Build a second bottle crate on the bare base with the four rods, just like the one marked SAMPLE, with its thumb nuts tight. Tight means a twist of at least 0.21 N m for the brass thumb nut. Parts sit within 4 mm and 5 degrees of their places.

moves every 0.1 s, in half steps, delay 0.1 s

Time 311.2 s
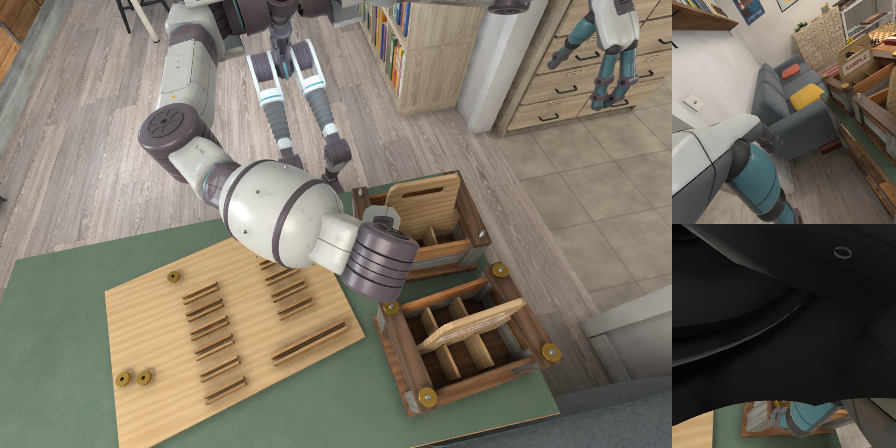C560 R505650324500600500526500596023t522535654i534578655m509579655e416606362 L616618403500600500466500594119t521514652i530370654m506370654e618628522

R497500501501546498500t501515496i499495498m499494497
R497500501502548497500t503528491i498489495m499486495e437506493
R498498499501550498500t504536486i497484493m499482493
R499498502501550498500t505534487i497485494
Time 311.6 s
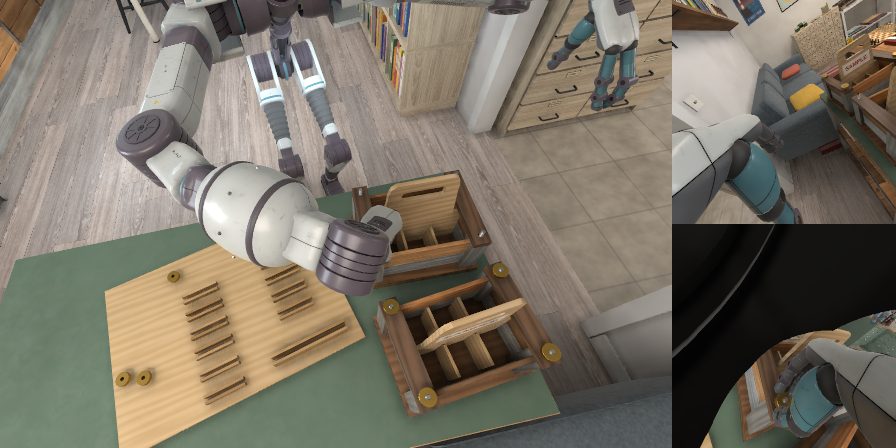C560 R505651324500600501557500582018t520538653i534575654m509579654e405608361 L616618403500600500466500594119t521514652i530370654m506370654e618628522

R499496502502548497500e435502501
R499496502502548497500
R501496503499550497500
R501496503499550497500e436490507
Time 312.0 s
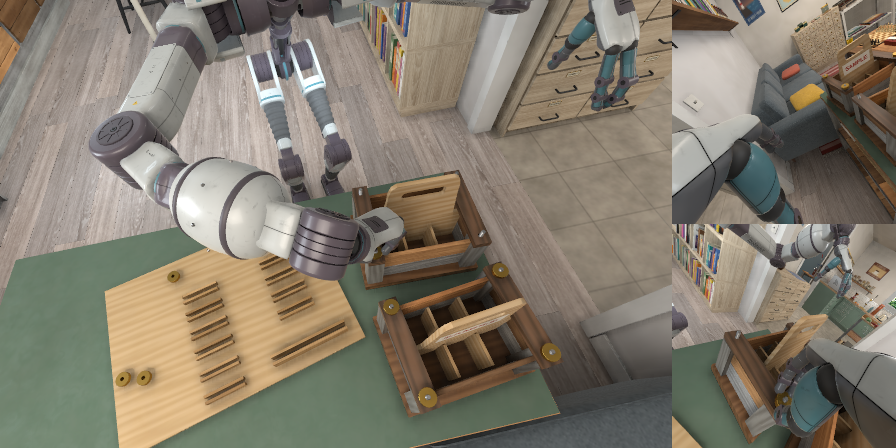C560 R505651324501600501583499556017t520539653i534575654m509578654e392608361 L616618403500600500466500594119t521514652i530370654m506370654e618628522

R501496503501548498500
R501496503501548498500
R501496503499548497500
R501496503499548497500e456474509
